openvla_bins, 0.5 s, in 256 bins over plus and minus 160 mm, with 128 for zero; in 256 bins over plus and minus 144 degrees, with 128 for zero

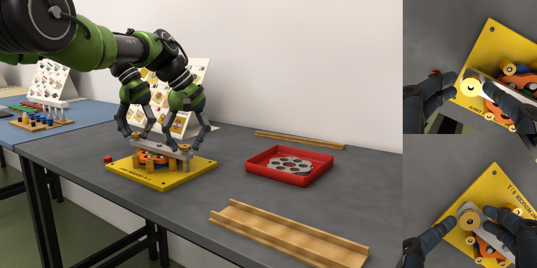R -41 25 839, -5 96 27, -99 -1 -15, 36, tips 0 -27 146, 12 26 147, -12 25 146. L -188 -5 968, -4 95 30, 94 14 -31, 35, tips 0 27 145, 12 -26 147, -12 -25 146. Base. Camera 1202, -4 -96 -29

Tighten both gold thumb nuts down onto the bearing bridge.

129 128 128 127 109 122 72 128 128 128 128 128 128 128 128 128 129 128 128 127 109 122 71 128 128 128 128 128 128 128 128 128 128 128 128
